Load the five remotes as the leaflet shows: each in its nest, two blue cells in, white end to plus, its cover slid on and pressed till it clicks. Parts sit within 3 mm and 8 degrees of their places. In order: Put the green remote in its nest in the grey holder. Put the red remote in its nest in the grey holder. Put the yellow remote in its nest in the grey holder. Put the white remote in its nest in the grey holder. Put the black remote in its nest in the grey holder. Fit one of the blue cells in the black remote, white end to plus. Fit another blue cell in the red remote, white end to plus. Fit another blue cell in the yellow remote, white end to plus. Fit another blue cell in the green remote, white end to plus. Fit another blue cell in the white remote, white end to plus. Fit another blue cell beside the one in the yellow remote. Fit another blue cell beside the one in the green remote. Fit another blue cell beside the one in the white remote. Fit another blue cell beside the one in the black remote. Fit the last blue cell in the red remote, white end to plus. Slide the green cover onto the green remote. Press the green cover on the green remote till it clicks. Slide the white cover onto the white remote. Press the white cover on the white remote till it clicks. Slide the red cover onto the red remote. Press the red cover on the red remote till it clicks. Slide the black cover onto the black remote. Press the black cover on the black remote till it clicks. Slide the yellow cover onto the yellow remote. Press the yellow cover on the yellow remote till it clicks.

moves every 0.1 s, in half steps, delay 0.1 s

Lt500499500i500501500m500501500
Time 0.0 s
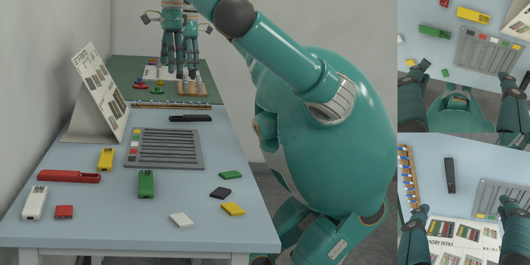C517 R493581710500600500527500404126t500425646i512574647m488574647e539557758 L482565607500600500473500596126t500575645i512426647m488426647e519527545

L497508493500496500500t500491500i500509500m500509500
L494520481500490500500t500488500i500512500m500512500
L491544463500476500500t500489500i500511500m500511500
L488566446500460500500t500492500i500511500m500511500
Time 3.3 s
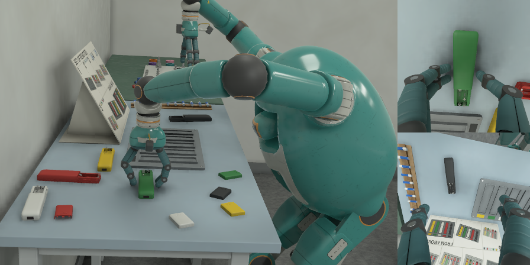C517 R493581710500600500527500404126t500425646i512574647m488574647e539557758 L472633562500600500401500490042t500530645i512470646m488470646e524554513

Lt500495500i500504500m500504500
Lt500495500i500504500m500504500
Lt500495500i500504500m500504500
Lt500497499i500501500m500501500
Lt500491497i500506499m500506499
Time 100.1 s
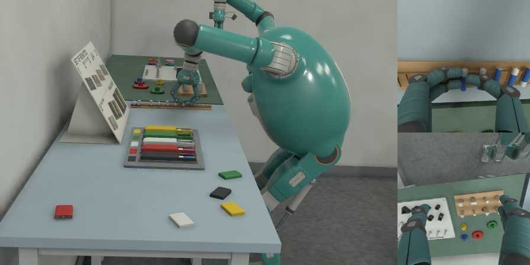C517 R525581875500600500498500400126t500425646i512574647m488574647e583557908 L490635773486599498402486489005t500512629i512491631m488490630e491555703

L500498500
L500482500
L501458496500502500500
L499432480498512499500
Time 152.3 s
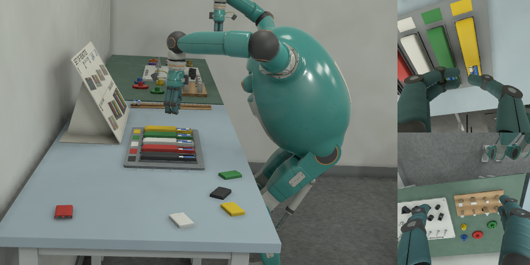C517 R525581875500600500498500400126t500425646i512574647m488574647e583557908 L483617675499600496526504596012t500515629i512486631m488486631e546553636

L453500616496544502500
L454502614496546502500
L455500612497546505500e412498566
L457502609497546505500
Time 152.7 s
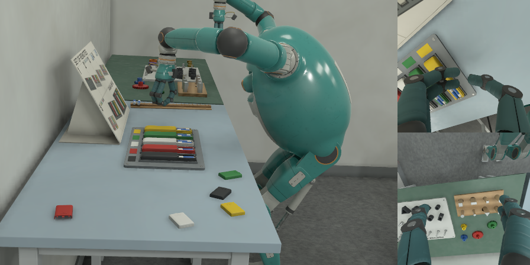C517 R525581875500600500498500400126t500425646i512574647m488574647e583556908 L472617703496600493560508579012t500515629i512486631m488486631e519553651

L456500608498546503500
L455498612498546503500
L457498613498546506500
L457500613498544506500e444504590
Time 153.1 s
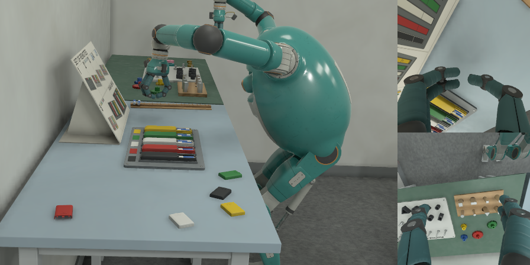C517 R525581875500600500498500400126t500425646i512574647m488574647e583557908 L462617728491599493584511554012t500515629i512486631m488486631e503555669

L457502613499542504500e450504594
L458502614499540504500e458504597
L458506614499536504500
L457512613501532506500
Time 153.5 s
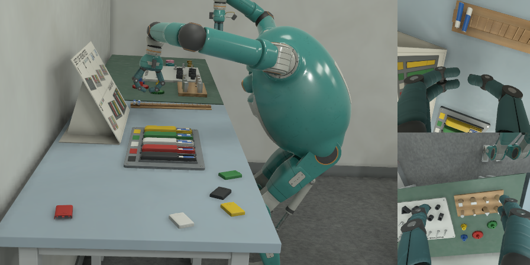C517 R525581875500600500498500400126t500425646i512574647m488574647e583557908 L453618753486599496596514525012t500515629i512486631m488486631e493556691

L463528593501528506500
L477546562499522504500
L488548528501512503500
L497540508
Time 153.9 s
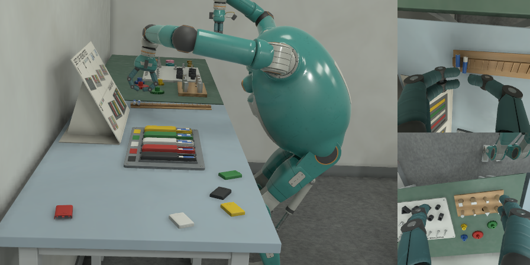C517 R525581876500600500498500400126t500425646i512574647m488574647e583557908 L446625770483599498598517507012t500515629i512486631m488486631e490562705

L500524500502502501500
L501512498
hold
hold
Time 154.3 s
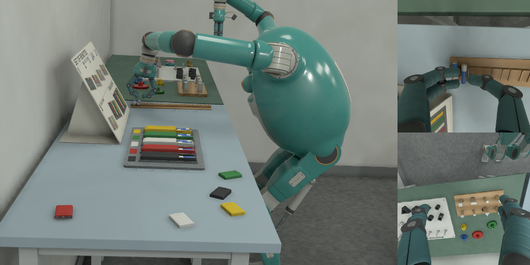C517 R525581875500600500498500400126t500425646i512574647m488574647e583557908 L446629771483599499598517505012t500515629i512486631m488486631e489564705

hold
L496512495500498486500
L493522488501498470500
L494522491503500468500
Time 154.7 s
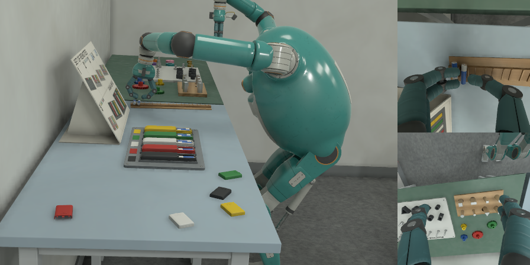C517 R525581875500600500498500400126t500425646i512574647m488574647e583557908 L445632769494600499600506506012t500515629i512486631m488486631e489567707

L497512498501500477500
L494504501501500488500
L490504500
L488504499
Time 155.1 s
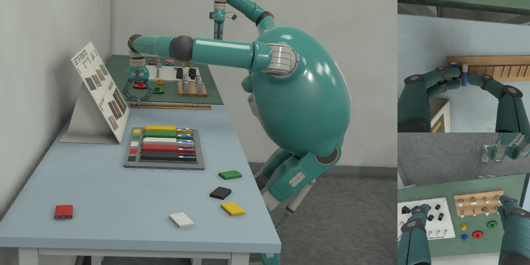C517 R525581875500600500498500400126t500425646i512574647m488574647e583557908 L445633769505600501600495506011t500515629i512487630m488487630e489569711

L489504498
L496498499499500509500m500498501
L502492501498500518500m500498501
L511484505498500528500
